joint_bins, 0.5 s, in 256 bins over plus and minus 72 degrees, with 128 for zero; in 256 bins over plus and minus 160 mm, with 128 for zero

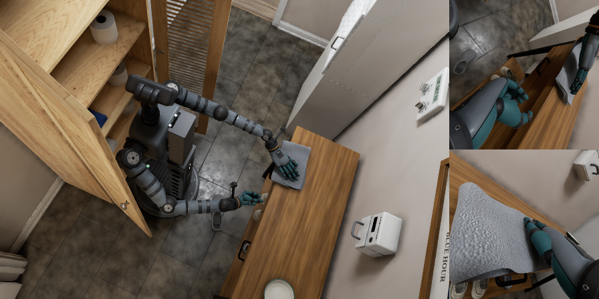R joints -66 15 -147 28 -70 -40 42, -601 -188 785, -31 16 -94, -84 42 34, 30, tips 56 104 74, 27 144 97, 5 154 102, -18 145 98, -40 122 86. L joints -56 21 -123 58 -77 -35 161, -548 25 795, -94 -31 -11, -27 56 78, 25, tips 15 -26 124, 21 -66 125, 4 -67 125, -13 -67 121, -27 -69 109. Torso joints 604. Camera -346 549 2402, 4 -39 -92, -91 -39 13

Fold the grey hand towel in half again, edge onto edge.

129 138 148 151 135 131 92 78 128 128 128 128 128 128 128 128 128 128 128 128 128 128 128 128 128 128 128 128 128 128 66 128 128 128 128 128 128 128 128 128 128 128 128 128 128 128 128
